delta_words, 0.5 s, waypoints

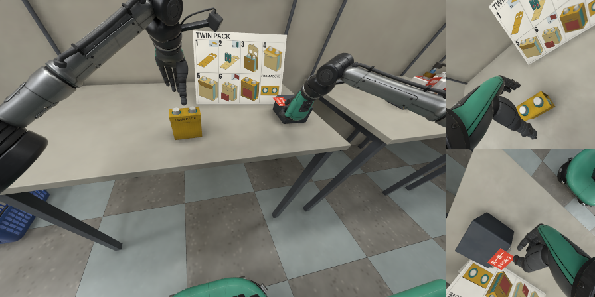R 259 286 512, -16 42 89, 7 91 -42, 4, tips 15 33 124, 16 61 125, 6 43 74, -10 40 66, -21 39 60. L -112 215 435, 3 99 -13, 23 -14 -96, 96, tips 15 12 123, 20 -105 124, 4 -106 126, -12 -106 122, -28 -103 103. Base. Head -12 32. Camera 375, 3 72 70, 100 -5 0

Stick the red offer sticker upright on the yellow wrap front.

R left 5 down 10 away 25 open 1t500500500i500500500m500500499r500500499l500500500 L left 1 down 48 near 3 ccw 1 close 19t500487501i500513501m500514500r500512500l500506503 B500500500
